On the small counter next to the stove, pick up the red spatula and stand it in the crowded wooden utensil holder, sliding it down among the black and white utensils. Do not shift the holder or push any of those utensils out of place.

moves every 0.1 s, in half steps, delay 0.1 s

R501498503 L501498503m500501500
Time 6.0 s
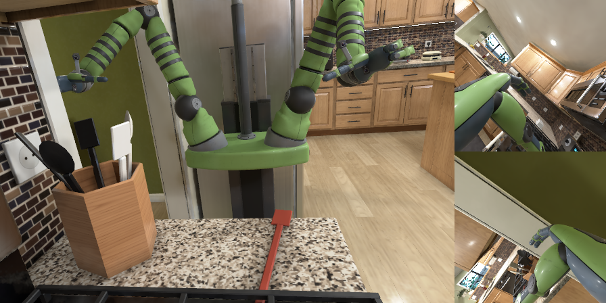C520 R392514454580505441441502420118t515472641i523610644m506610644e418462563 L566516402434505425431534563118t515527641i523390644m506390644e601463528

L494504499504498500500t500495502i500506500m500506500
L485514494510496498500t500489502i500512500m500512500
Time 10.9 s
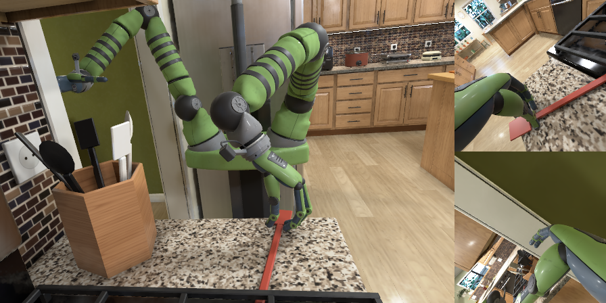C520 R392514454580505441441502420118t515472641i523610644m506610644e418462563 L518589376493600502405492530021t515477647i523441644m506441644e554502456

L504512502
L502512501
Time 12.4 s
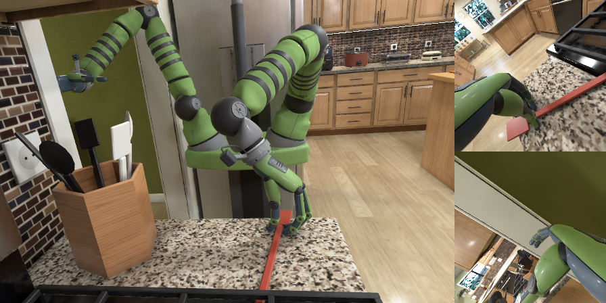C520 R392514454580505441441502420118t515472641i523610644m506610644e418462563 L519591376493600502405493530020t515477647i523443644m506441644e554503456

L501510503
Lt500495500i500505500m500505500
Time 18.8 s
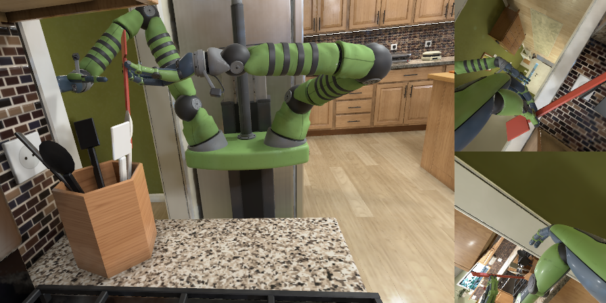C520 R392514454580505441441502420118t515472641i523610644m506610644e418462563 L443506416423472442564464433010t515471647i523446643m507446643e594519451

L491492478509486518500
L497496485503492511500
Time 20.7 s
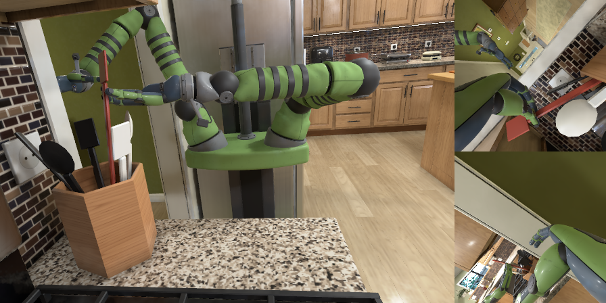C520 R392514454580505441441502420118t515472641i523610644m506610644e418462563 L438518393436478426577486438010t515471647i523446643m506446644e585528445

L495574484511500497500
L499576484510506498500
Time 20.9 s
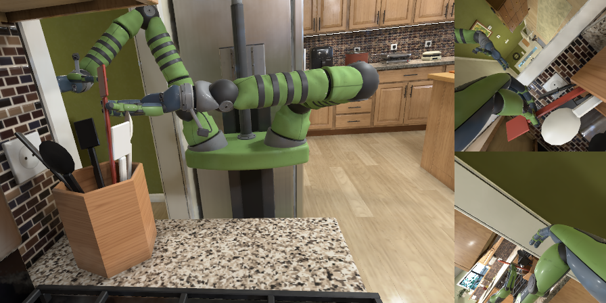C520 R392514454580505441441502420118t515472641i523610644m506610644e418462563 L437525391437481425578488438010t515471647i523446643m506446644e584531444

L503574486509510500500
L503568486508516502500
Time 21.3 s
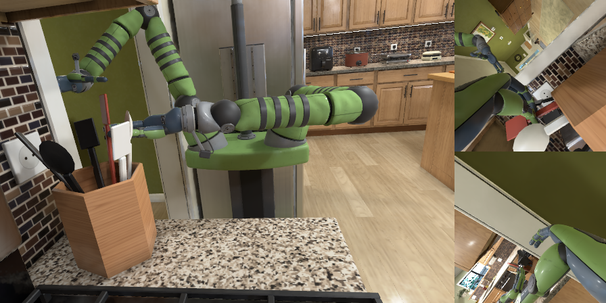C520 R392514454580505441441502420118t515472641i523610644m506610644e418462563 L437538388433486427574491434010t515471647i523446643m506446644e583548441

L503528495500516500500
L500514500500510500500
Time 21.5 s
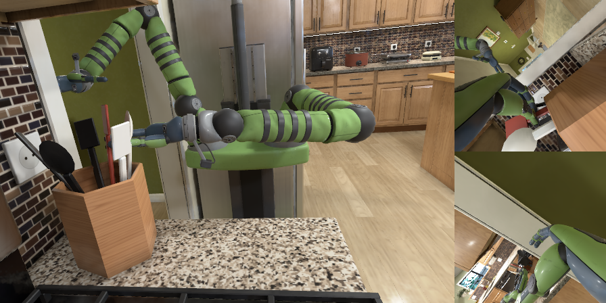C520 R392514454580505441441502420118t515472641i523610644m506610644e418462563 L437543387429487431570492429010t515471647i523446643m506446643e582560441

hold
L501500503
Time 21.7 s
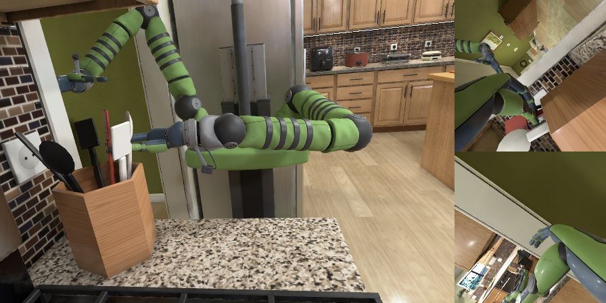C520 R392514454580505441441502420118t515472641i523610644m506610644e418462563 L436545387426487434567492427010t515471647i523447643m506446644e581565441

hold
Li499506498m500504498
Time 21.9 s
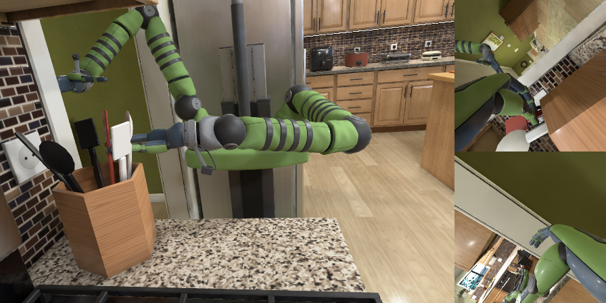C520 R392514454580505441441502420118t515472641i523610644m506610644e418462563 L436545387426487434567492426010t515471647i523447643m506446644e580566441

hold
L503500504
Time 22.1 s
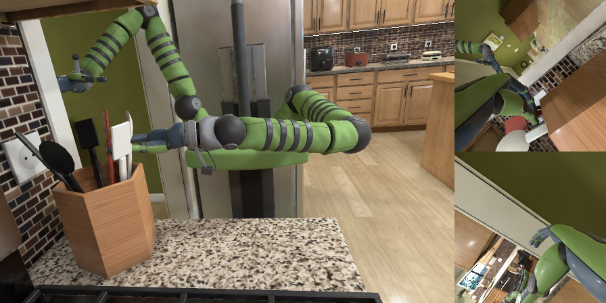C520 R392514454580505441441502420118t515472641i523610644m506610644e418462563 L436545387426487434567492426010t515471647i523447643m506446643e580566441

L501504503
L502508501
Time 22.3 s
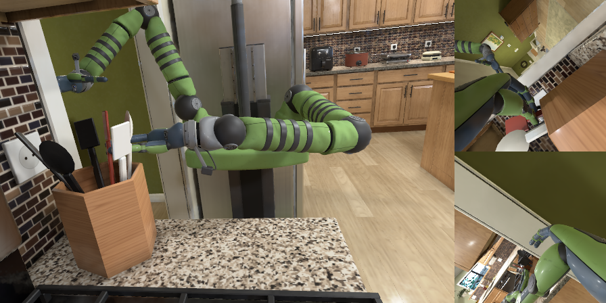C520 R392514454580505441441502420118t515472641i523610644m506610644e418462563 L436545387426487434567492426010t515471647i523447643m506446643e580566441

L502510501
L502510501
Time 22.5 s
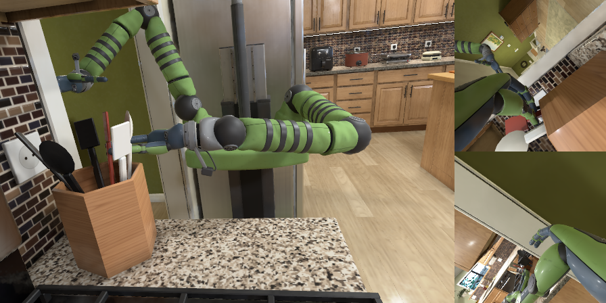C520 R392514454580505441441502420118t515472641i523610644m506610644e418462563 L436546387426487434567492426010t515471647i523447643m506446643e580566441

L502510501
L501498503
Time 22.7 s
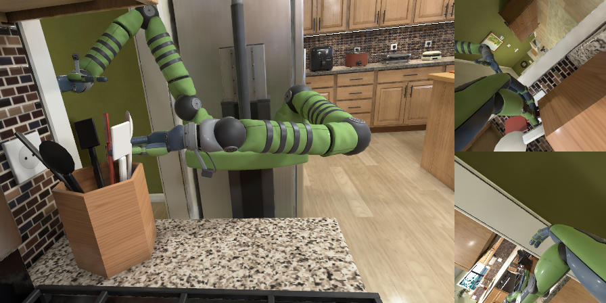C520 R392514454580505441441502420118t515472641i523610644m506610644e418462563 L436546387426487434567492426010t514471647i523447643m506446643e580567441

hold
hold
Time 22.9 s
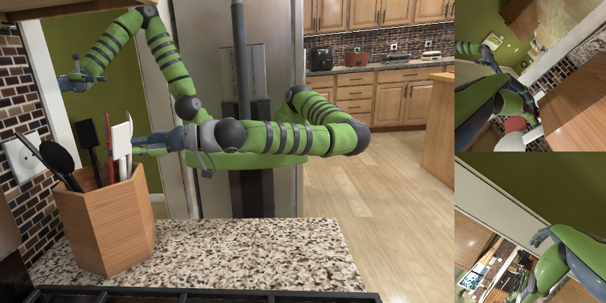C520 R392514454580505441441502420118t515472641i523610644m506610644e418462563 L436547387426487434567492426010t514471647i523447643m506446643e580568441

L503498504
hold
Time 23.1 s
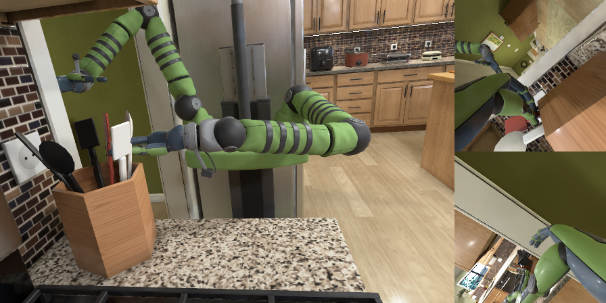C520 R392515454580505441441502420118t515472641i523610644m506610644e418462563 L436546387426487434567492426010t514471647i523447643m506446643e580567441

hold
Lt502490500i500504499m500503499
Lt500497500i500501500m500501500
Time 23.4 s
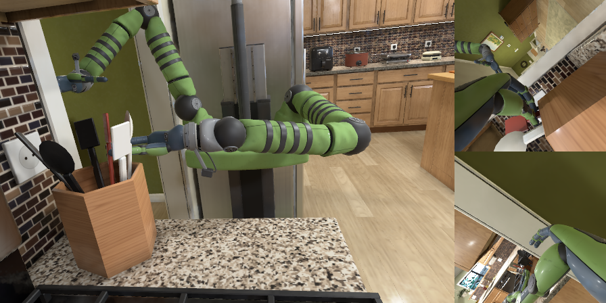C520 R392514454580505441441502420118t515472641i523610644m506610644e418462563 L436546387426487434567492426010t514471647i523447643m506446643e580567441

Lt500501500i500499500m500499500
Lt500501500m500498500
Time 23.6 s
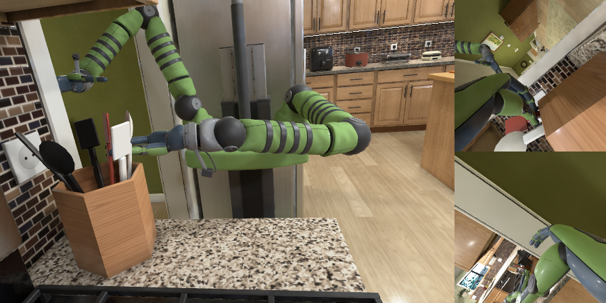C520 R392514454580505441441502420118t515472641i523610644m506610644e418462563 L436546387426487434567492426011t514472647i523446644m506445644e580567441

Lt500501500i500498499
Lt500502500i500497500m500497500
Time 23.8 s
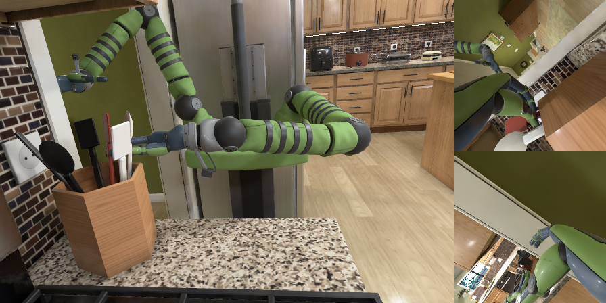C520 R392514454580505441441502420118t515472641i523610644m506610644e418462563 L436546387426487434567492426013t514473647i523446644m506444644e580567441

Lt500504500i500496500m500496500
Li500496500
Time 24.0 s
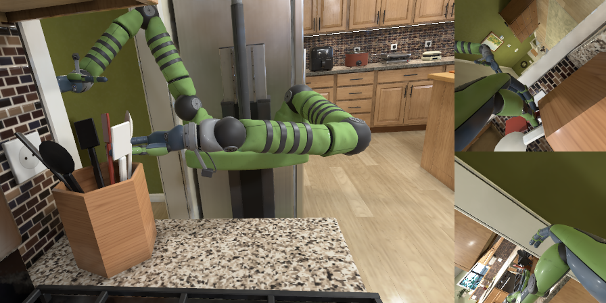C520 R392514454580505441441502420118t515472641i523610644m506610644e418462563 L436546387426487434567492426016t514474647i523444643m506442644e580567441

Lt501503500i500497500
Lt501502500m500499500
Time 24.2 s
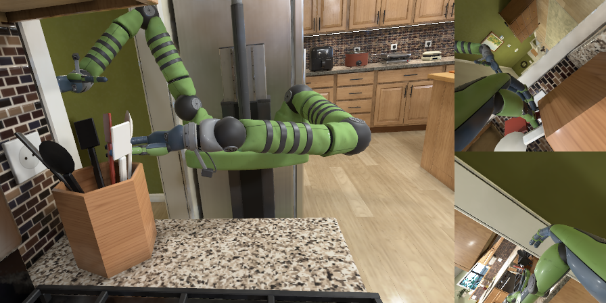C520 R392514454580505441441502420118t515472641i523610644m506610644e418462563 L436546387426487434567492426021t514477647i523441643m506440644e580567441

L503496504
L507496513
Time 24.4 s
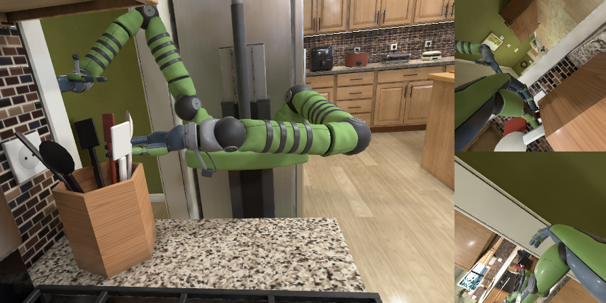C520 R392514454580505441441502420118t515472641i523610644m506610644e418462563 L436546387426487434567492426023t515478647i523440643m506440644e580567441

L516496526
L524496544501500498500
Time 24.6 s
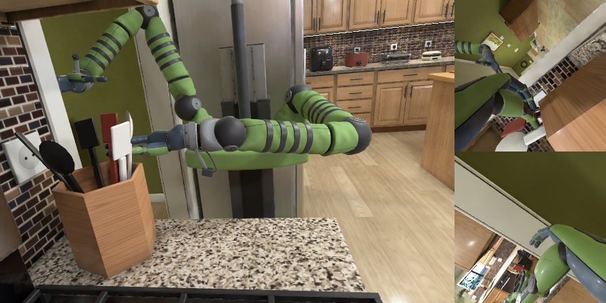C520 R392514454580505441441502420118t515472641i523610644m506610644e418462563 L437546388426487434567492426023t515478647i523440643m506439644e581566441

L535490559504500497500t500504500i500496501m500496500
L544480577510500494500t500510500i500490501m500491500
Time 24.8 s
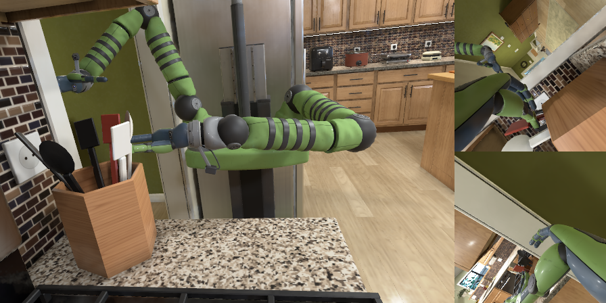C520 R392514454580505441441502420118t515472641i523610644m506610644e418462563 L439546391426488434567492426024t515478647i523440643m506439644e584565442

L552472590516500490500t500515499i500485500m500486500
L560460601525500486500t500515499i500486500m500486500
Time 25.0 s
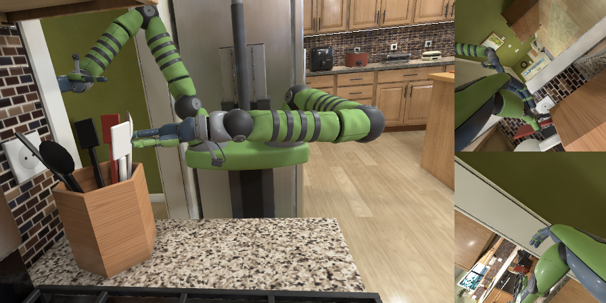C520 R392514454580505441441502420118t515472641i523610644m506610644e418462563 L442545398426491434567493426036t515484647i523433644m506433644e589559442

L562454602532500483500
L555452589532500481500t500505499
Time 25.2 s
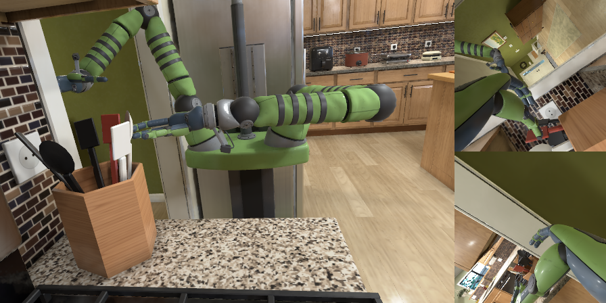C520 R392514454580505441441502420118t515472641i523610644m506610644e418462563 L448542406426499433567496426055t515494646i523424644m506424644e597545445

L543458569530500482500
L529466549523502487500e524422537
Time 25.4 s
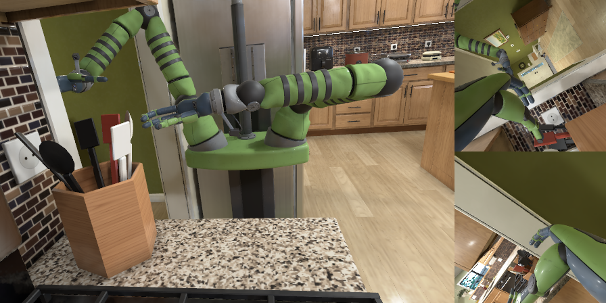C520 R392514454580505441441502420118t515472641i523610644m506610644e418462563 L452538414426510433567499426060t515497646i523422644m506422644e602530450

L518474534516502490500e515456523
L512484520e508484511
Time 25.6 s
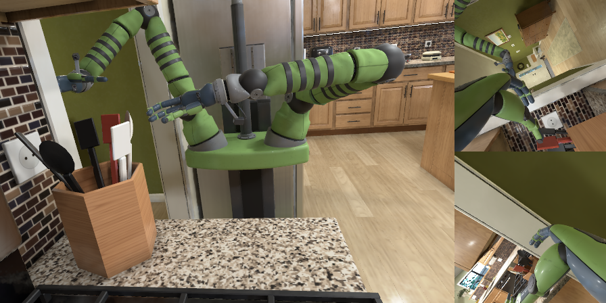C520 R392514454580505441441502420118t515472641i523610644m506610644e418462563 L455536418426517435567501425060t515497645i523422644m506422644e605521454

L506492510
hold
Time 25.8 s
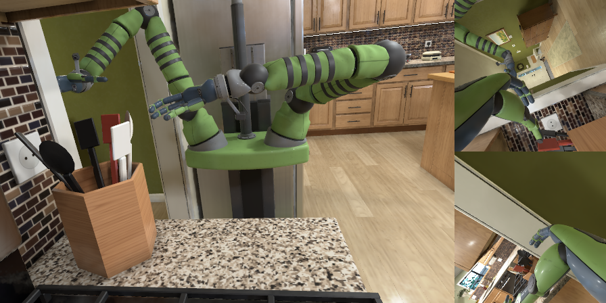C520 R392515454580505441441502420118t515472641i523610644m506610644e418461563 L456535419426520435566502425060t515497645i523422644m506422644e606519455

hold
hold
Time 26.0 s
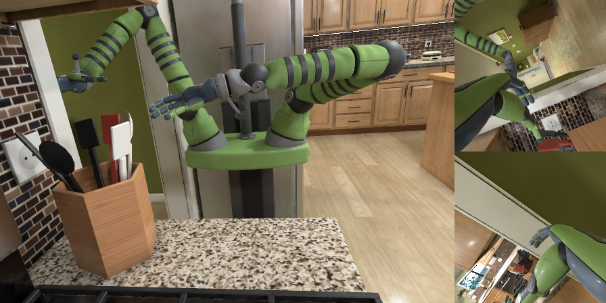C520 R392514454580505441441502420118t515472641i523610644m506610644e418462563 L456535419426520435566502425060t515497645i523422644m506422644e606519456

hold
hold
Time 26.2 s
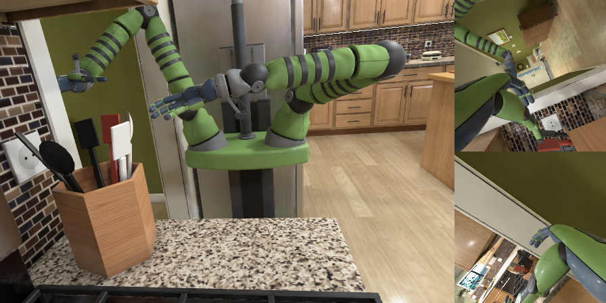C520 R392514454580505441441502420118t515472641i523610644m506610644e418462563 L456535419426520435566502425060t515497645i523422644m506422644e606519455

hold
hold
